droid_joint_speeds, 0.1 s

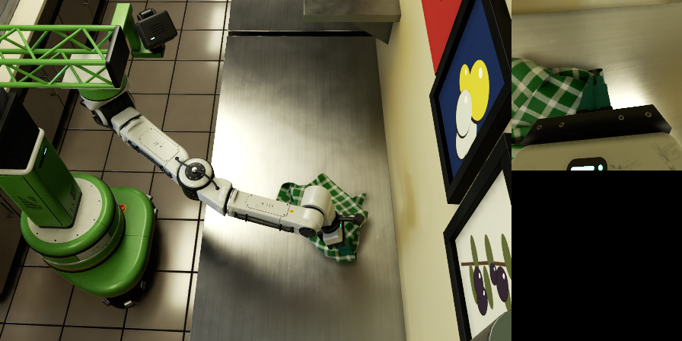R joints 46 86 -87 32 -101 59 -14, 1041 -339 941, 45 -21 -87, -2 -97 23, 4. Torso joints 381. Camera 870 -967 2339, -7 54 -84, 100 6 -5

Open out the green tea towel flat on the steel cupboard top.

[-0.02, -0.03, 0.01, -0.10, 0.00, -0.05, -0.03, 0.68, 0.000]
